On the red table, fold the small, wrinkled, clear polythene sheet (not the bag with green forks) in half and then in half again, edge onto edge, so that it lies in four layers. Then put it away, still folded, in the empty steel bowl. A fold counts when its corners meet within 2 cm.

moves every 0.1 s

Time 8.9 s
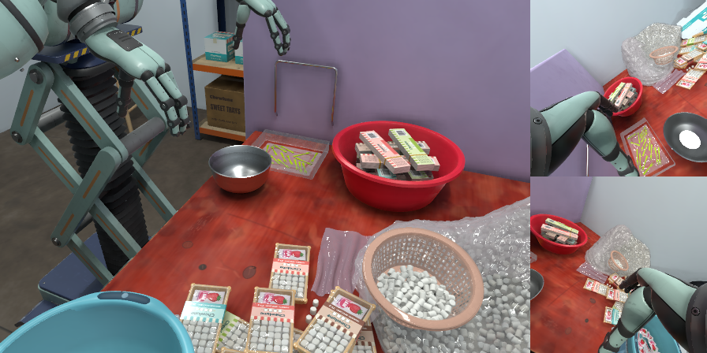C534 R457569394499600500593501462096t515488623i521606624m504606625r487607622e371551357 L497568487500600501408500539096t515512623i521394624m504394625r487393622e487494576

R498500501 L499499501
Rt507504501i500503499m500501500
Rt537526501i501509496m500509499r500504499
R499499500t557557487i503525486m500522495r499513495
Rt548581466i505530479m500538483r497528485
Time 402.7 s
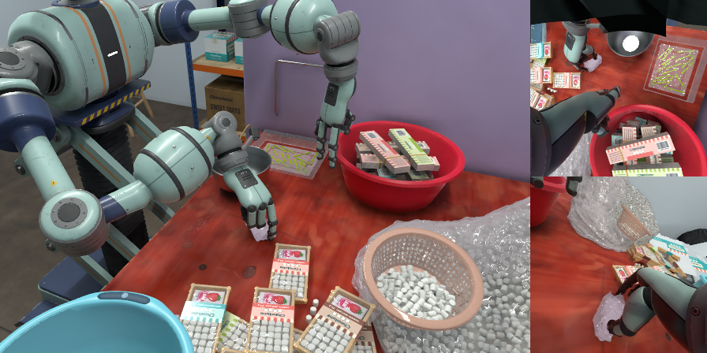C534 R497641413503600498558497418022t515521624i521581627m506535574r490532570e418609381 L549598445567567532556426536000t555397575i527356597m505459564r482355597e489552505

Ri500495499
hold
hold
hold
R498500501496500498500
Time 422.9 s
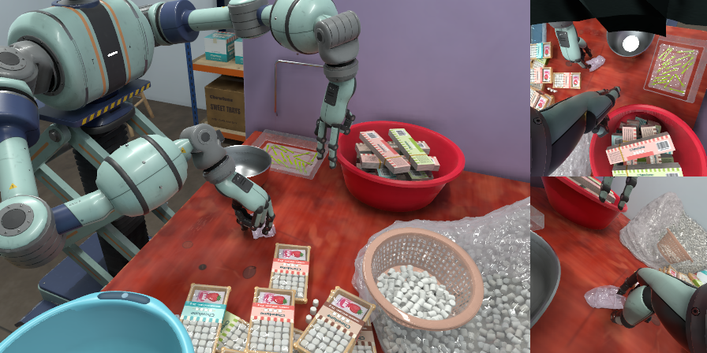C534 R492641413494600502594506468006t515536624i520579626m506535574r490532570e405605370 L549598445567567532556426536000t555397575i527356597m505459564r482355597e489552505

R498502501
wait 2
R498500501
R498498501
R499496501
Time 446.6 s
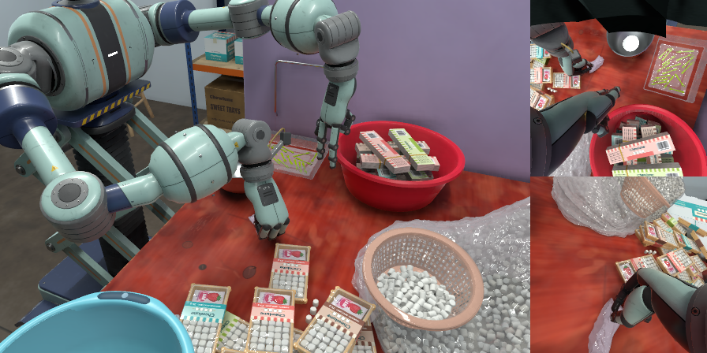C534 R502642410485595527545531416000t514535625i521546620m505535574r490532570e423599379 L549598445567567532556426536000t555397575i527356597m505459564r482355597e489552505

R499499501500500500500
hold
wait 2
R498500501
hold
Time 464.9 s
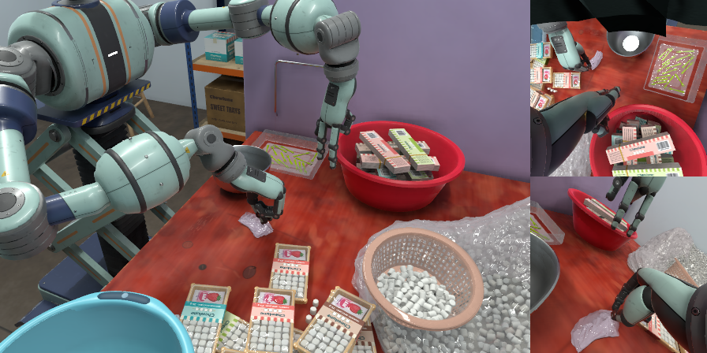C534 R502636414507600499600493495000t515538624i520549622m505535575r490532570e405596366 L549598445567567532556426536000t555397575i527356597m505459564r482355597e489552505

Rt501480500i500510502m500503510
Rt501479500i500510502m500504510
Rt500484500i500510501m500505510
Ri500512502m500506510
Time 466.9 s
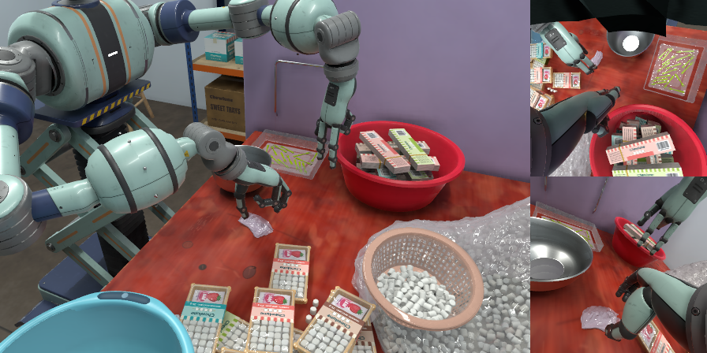C534 R498632417502600500592498540053t515513624i521583626m504580623r490532570e403591364 L549598445567567532556426536000t555397575i527356597m505459564r482355597e489552505

R494498504499481502500m500503502
R495498504500482501500
R497498502500489501500
R498499501
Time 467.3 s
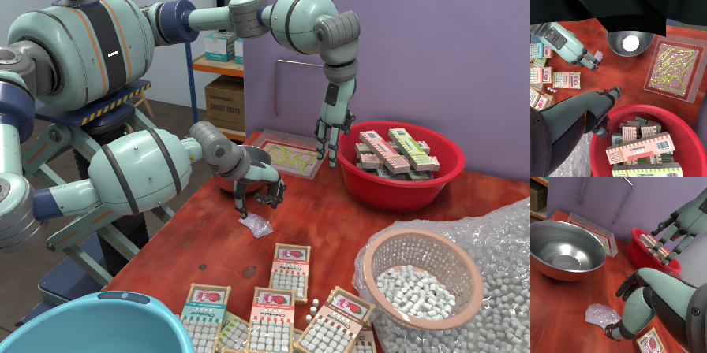C534 R496631418500600500579500561054t515513624i521583626m504583625r490532570e404590364 L549598445567567532556426536000t555397575i527356597m505459564r482355597e489552505

hold
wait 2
Ri500493500m500492500
Ri501492501m499492502
Ri501492501m500485496
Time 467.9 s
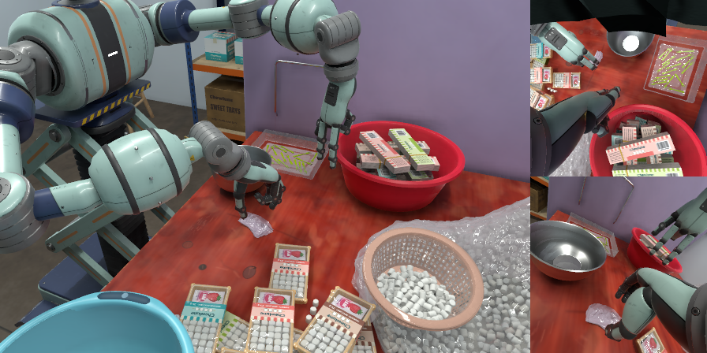C534 R496632418500600500580500561050t515513624i521579626m504578626r490532570e404590364 L549598445567567532556426536000t555397575i527356597m505459564r482355597e489552505

Ri500492501m501485495
Ri499490500m501485494
Ri499489499m501486493
Ri500490499m500487492
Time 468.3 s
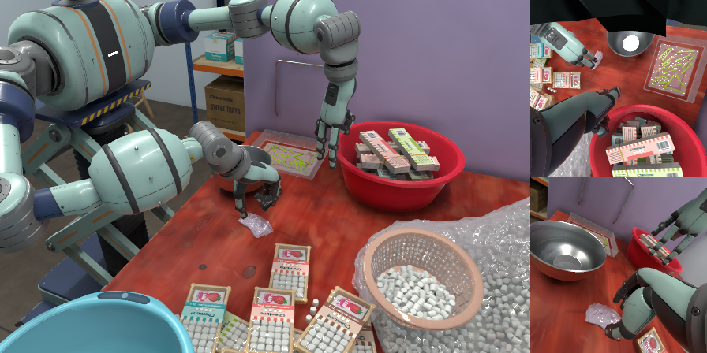C534 R496632418500600500580500560033t515514624i521565627m505557619r490532570e404590364 L549598445567567532556426536000t555397575i527356597m505459564r482355597e489552505

Ri500494499m500487492
Rm500488491
Rm501489490
Rm500490490
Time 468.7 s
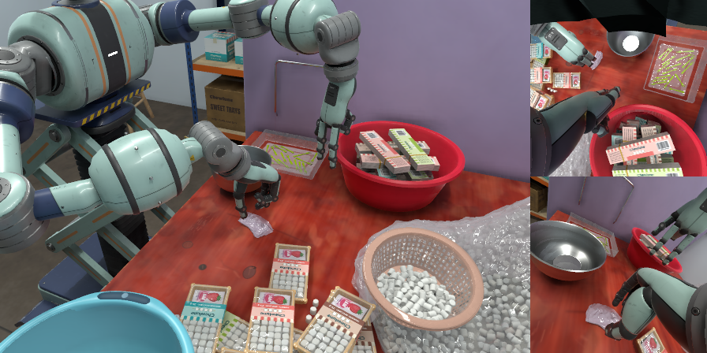C534 R496632418500600500580500560022t515514624i521559626m505541607r490532570e404590364 L549598445567567532556426536000t555397575i527356597m505459564r482355597e489552505

Rm500491489
R499499501500501500500m500492489
R500500500500506500500m501494490e505499502
R501500499500512499500m501497492
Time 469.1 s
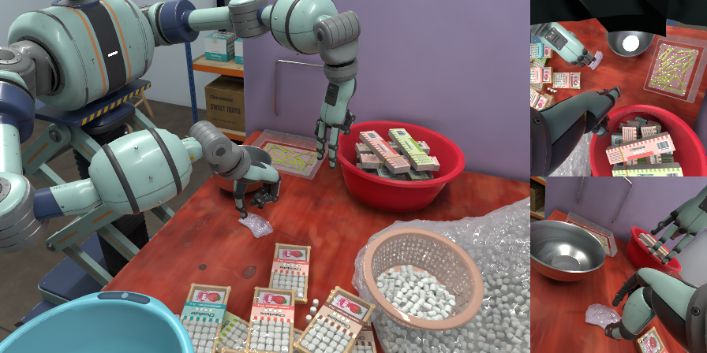C534 R496632418500600500581500559017t515513624i521559626m505531594r490532570e404590364 L549598445567567532556426536000t555397575i527356597m505459564r482355597e489552505

R502500498500515499500m500499494
R502500498500515500500m500501495
R502500498500515500500m500501495
R502500498500514500500m500501496
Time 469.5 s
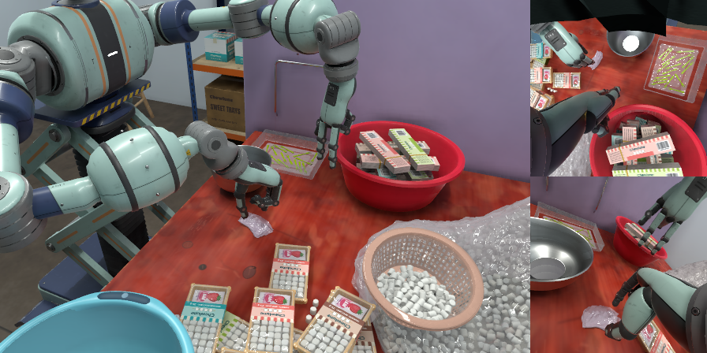C534 R498632417500600500592500538016t515513624i521559626m506530585r490532570e404590364 L549598445567567532556426536000t555397575i527356597m505459564r482355597e489552505

R502500498500514500500m500502496
R502500498500515500500m500502496
R502500499500515500500m500502496
R502500498500515500500m500502496
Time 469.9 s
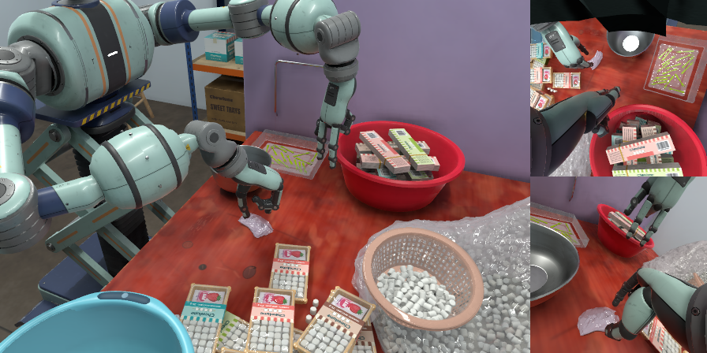C534 R499632416500600500598500520017t515513624i521559626m506532580r490532570e405591365 L549598445567567532556426536000t555397575i527356597m505459564r482355597e489552505

R501501498500515500500m500502496
R501501498499514499500m500502496
R501500498499514499500
R501500498500515500500
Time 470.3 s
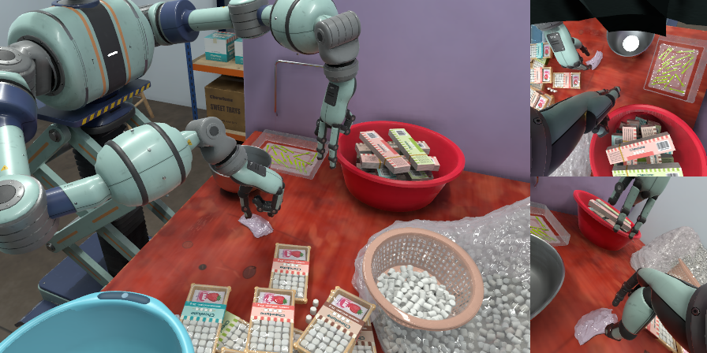C534 R500633414500600500600500495019t515513624i521559626m506535574r490532570e407592366 L549598445567567532556426536000t555397575i527356597m505459564r482355597e489552505

R501501498500514500500
R501502498500512500500e512502507
R501505499500508500500
R501507499
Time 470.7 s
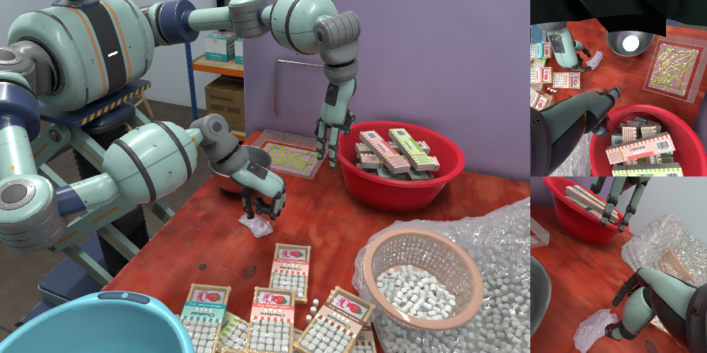C534 R501634413500600500598500479019t515513624i521559626m506535574r490532570e410593368 L549598445567567532556426536000t555397575i527356597m505459564r482355597e489552505

hold
R499501500
hold
hold
Rt500521500
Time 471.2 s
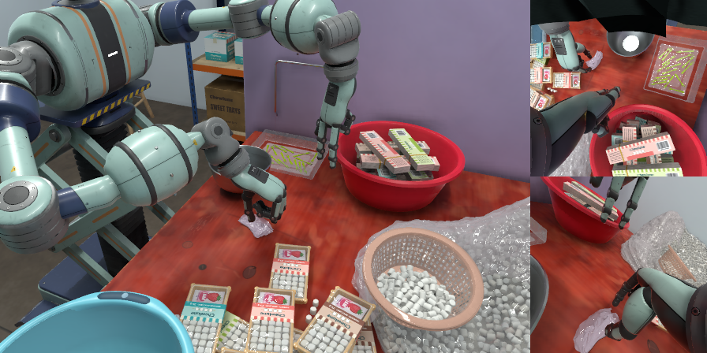C534 R501636413500600500597500478018t515514625i521559626m506535574r490532570e410594368 L549598445567567532556426536000t555397575i527356597m505459564r482355597e489552505

Rt499520500
Rt500519500
hold
hold
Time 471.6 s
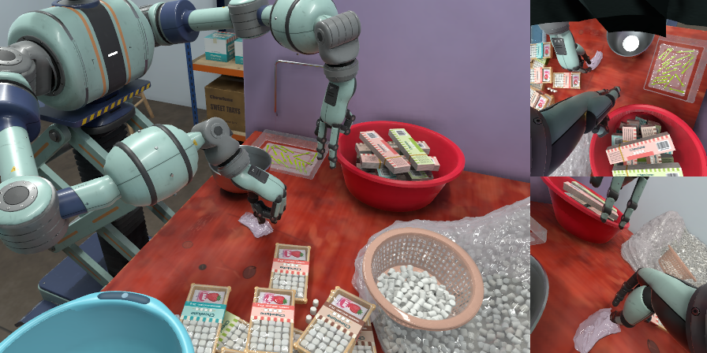C534 R501636413500600500597500478000t515535625i521559626m506535574r490532570e410594368 L549598445567567532556426536000t555397575i527356597m505459564r482355597e489552505

hold
hold
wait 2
R498502501
R498505501
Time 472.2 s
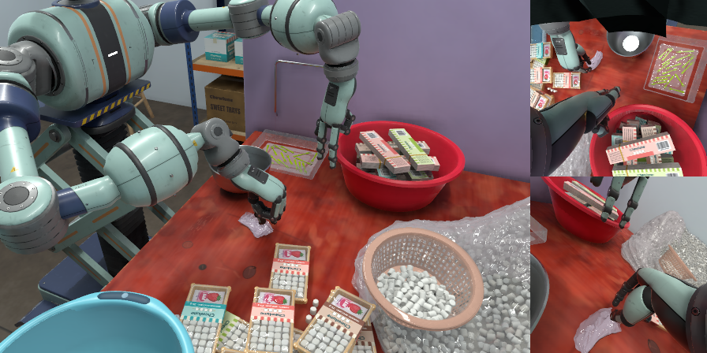C534 R501637413500600500597500478000t515537625i521559626m506535574r490532570e410594368 L549598445567567532556426536000t555397575i527356597m505459564r482355597e489552505

R498507500
R498507500
R498505500
R498503501
